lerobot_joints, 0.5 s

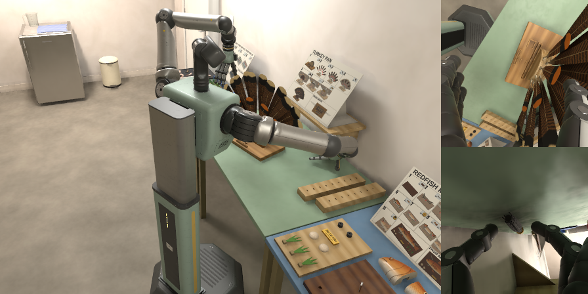R joints 71 49 -96 58 -27 34 -27, 713 -309 28, 42 65 -64, -78 61 10, 43, tips 0 -31 145, 23 101 130, 0 30 147, -23 102 129. L joints 157 33 -125 113 -78 52 -13, 431 196 417, 0 0 -100, 99 16 0, 126, tips 0 76 145, 23 -74 147, 0 -74 147, -23 -74 147. Torso joints 773. Base. Camera -873 -985 1120, 61 57 -54, 69 -72 1
{"right_j1.pos": 70.8, "right_j2.pos": 49.4, "right_j3.pos": -95.8, "right_j4.pos": 58.4, "right_j5.pos": -26.7, "right_j6.pos": 34.4, "right_j7.pos": -27.0, "right_grip.pos": 34, "right_thumb_x.pos": 0.0, "right_thumb_y.pos": -31.1, "right_thumb_z.pos": 145.2, "right_index_x.pos": 23.0, "right_index_y.pos": 101.5, "right_index_z.pos": 130.3, "right_middle_x.pos": 0.0, "right_middle_y.pos": 29.7, "right_middle_z.pos": 146.8, "right_ring_x.pos": -23.0, "right_ring_y.pos": 102.2, "right_ring_z.pos": 129.2, "left_j1.pos": 156.8, "left_j2.pos": 33.1, "left_j3.pos": -125.0, "left_j4.pos": 112.8, "left_j5.pos": -78.0, "left_j6.pos": 51.5, "left_j7.pos": -13.1, "left_grip.pos": 100, "left_thumb_x.pos": 0.0, "left_thumb_y.pos": 75.7, "left_thumb_z.pos": 144.9, "left_index_x.pos": 23.0, "left_index_y.pos": -74.1, "left_index_z.pos": 146.5, "left_middle_x.pos": 0.0, "left_middle_y.pos": -74.1, "left_middle_z.pos": 146.5, "left_ring_x.pos": -23.0, "left_ring_y.pos": -74.1, "left_ring_z.pos": 146.5, "t1.pos": 772.7, "forward.pos": 0.0, "left.pos": 0.0, "turn_left.pos": 0.0}

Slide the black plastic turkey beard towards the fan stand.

{"right_j1.pos": 70.8, "right_j2.pos": 47.5, "right_j3.pos": -95.8, "right_j4.pos": 56.8, "right_j5.pos": -26.6, "right_j6.pos": 34.1, "right_j7.pos": -26.8, "right_grip.pos": 33, "right_thumb_x.pos": 0.0, "right_thumb_y.pos": -30.7, "right_thumb_z.pos": 145.2, "right_index_x.pos": 23.0, "right_index_y.pos": 103.3, "right_index_z.pos": 128.5, "right_middle_x.pos": 0.0, "right_middle_y.pos": 29.4, "right_middle_z.pos": 146.8, "right_ring_x.pos": -23.0, "right_ring_y.pos": 102.2, "right_ring_z.pos": 129.1, "left_j1.pos": 156.8, "left_j2.pos": 33.2, "left_j3.pos": -125.0, "left_j4.pos": 112.8, "left_j5.pos": -78.0, "left_j6.pos": 51.5, "left_j7.pos": -13.1, "left_grip.pos": 100, "left_thumb_x.pos": 0.0, "left_thumb_y.pos": 75.8, "left_thumb_z.pos": 144.9, "left_index_x.pos": 23.0, "left_index_y.pos": -74.1, "left_index_z.pos": 146.5, "left_middle_x.pos": 0.0, "left_middle_y.pos": -74.1, "left_middle_z.pos": 146.5, "left_ring_x.pos": -23.0, "left_ring_y.pos": -74.1, "left_ring_z.pos": 146.5, "t1.pos": 772.7, "forward.pos": 0.0, "left.pos": 0.0, "turn_left.pos": 0.0}
